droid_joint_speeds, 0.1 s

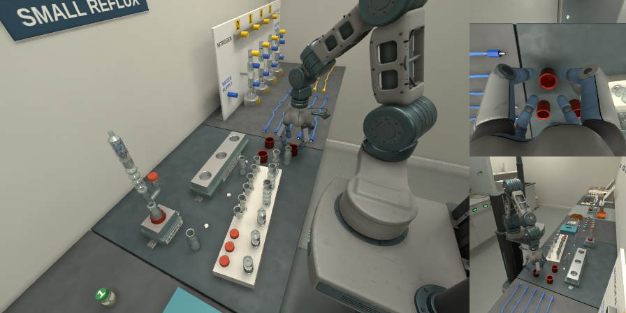R joints 92 -63 16 129 0 35 -75, 316 -315 73, 0 0 -100, 70 71 0, 63, tips 0 -41 158, 41 0 158, 0 41 158, -41 0 158. Torso joints 593. Base. Camera 193 390 604, 38 -65 -66, -89 -45 -7

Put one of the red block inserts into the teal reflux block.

[0.01, 0.01, 0.00, 0.01, -0.01, -0.02, -0.01, 0.60, 0.000, 0.000, 0.000, 0.000, 0.000, 0.000, 0.000, 0.000, 0.000, 0.000, 0.000, 0.000, -0.001, 0.000, 0.000, 0.00]
